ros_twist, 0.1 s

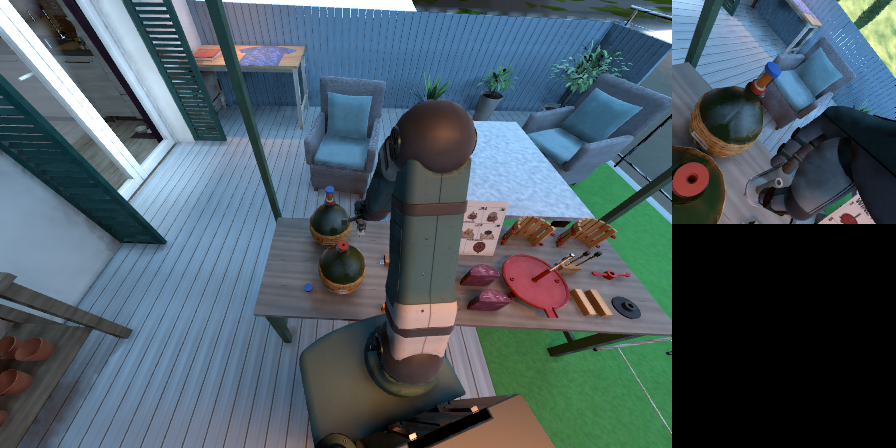R 510 -96 1113, -2 -1 -100, 98 -22 -1, 25, tips 15 24 124, 21 62 125, 4 67 126. Base. Head -17 52. Camera 12 151 1804, 59 -18 -78, -29 -96 0

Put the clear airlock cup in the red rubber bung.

twist: {linear: {x: -0.009, y: 0.139, z: -0.012}, angular: {x: 0.00, y: -0.01, z: 0.33}}
gripper: {position: 0.011}
thumb: {thumb_x: 0.000, thumb_y: 0.000, thumb_z: 0.000}
index: {index_x: 0.000, index_y: 0.000, index_z: 0.000}
middle: {middle_x: 0.000, middle_y: 0.000, middle_z: 0.000}
cmd_vel: {linear: {x: 0.000, y: 0.000}, angular: {z: 0.00}}
head: {pan: 0.00, tilt: 0.00}
